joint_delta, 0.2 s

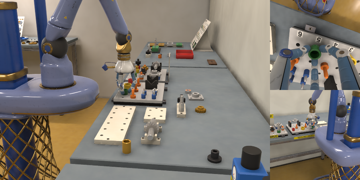R joints 11 22 37 138 -30 28 -27, 340 114 32, 0 -1 -100, 21 98 -2, 26, tips 0 -21 146, 18 10 146, -19 10 146. Torso joints 530. Base. Camera 578 -1182 446, -14 94 -30, 99 14 -1

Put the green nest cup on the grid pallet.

R498502498500497499502502t500498500i502501500m500500500 B500500500
